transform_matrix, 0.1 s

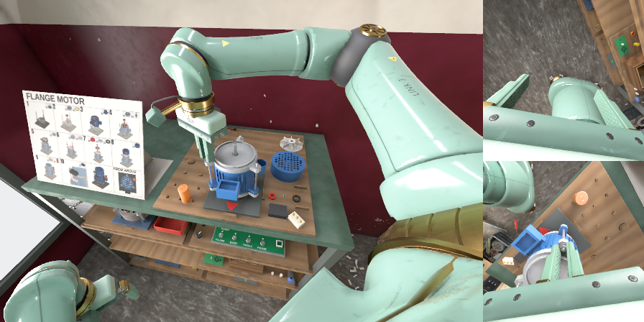R 482 -161 1039, -1 0 -100, 96 27 -1, 12. L 402 191 749, 0 0 -100, 0 -100 0, 110. Base. Head -34 43. Camera 158 -47 1324, 61 -41 -68, -56 -83 0
right matrix: -0.267 0.964 -0.005 0.482 0.964 0.267 -0.002 -0.161 -0.001 -0.005 -1.000 1.039; gripper: 0.012
left matrix: 1.000 0.000 -0.001 0.402 0.000 -1.000 0.000 0.191 -0.001 0.000 -1.000 0.749; gripper: 0.110
base: 0.000 0.000 0.000
head: -0.593 0.742

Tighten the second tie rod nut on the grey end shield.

right matrix: -0.643 0.766 -0.004 0.482 0.766 0.643 -0.004 -0.161 -0.001 -0.006 -1.000 1.041
